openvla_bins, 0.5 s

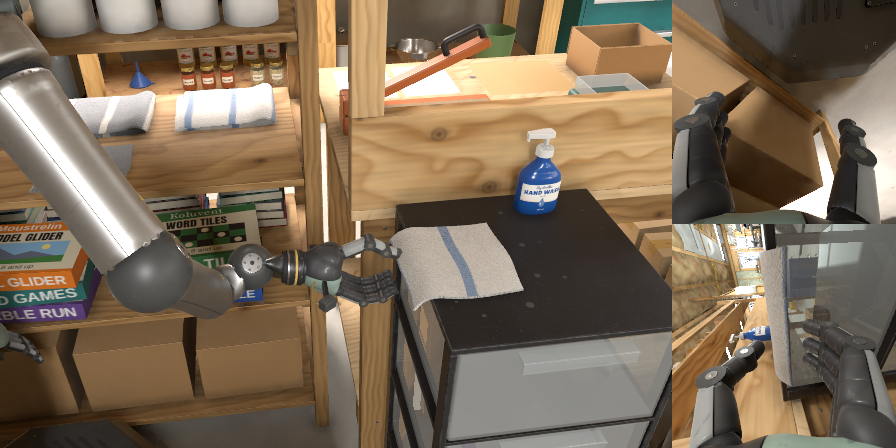R 89 76 1097, 98 2 19, -12 83 55, 44, tips 0 -32 145, 23 30 147, 0 30 146, -23 30 147. L -775 340 1500, 7 77 63, -76 45 -47, 126, tips 0 75 145, 23 -74 147, 0 -74 147, -23 -74 147. Camera 1571, -1 -82 -58

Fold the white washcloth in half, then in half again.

151 121 126 128 129 127 75 128 132 128 128 124 128 128 125 128 128 124 128 128 128 128 128 128 128 255 128 128 128 128 128 128 128 128 128 128 128 128
